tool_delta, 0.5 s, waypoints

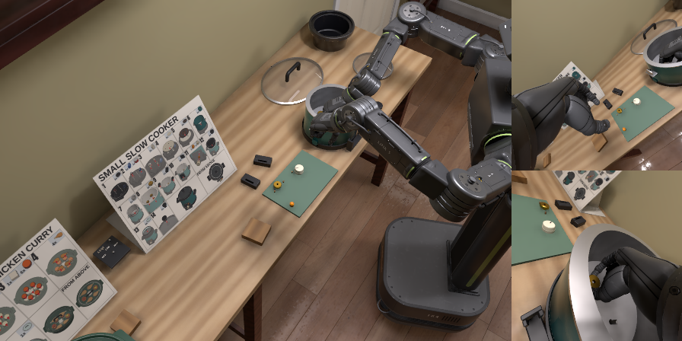R 255 1330 1197, -2 99 -16, -99 -1 11, 11, tips 9 22 105, 17 55 105, 5 38 59, -9 35 52, -18 34 47. L 184 1080 928, 1 100 1, 76 0 -65, 20, tips 13 -17 104, 13 -62 105, 6 -37 62, -9 -34 55, -19 -34 49. Base. Camera 1399, 0 80 60, 100 0 0

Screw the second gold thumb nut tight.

R500500500500500500507t506495500i495505500m500500499r500500500l501500499 L500500500500500500499t501501500i501500500m500500500l500500500 B500500500
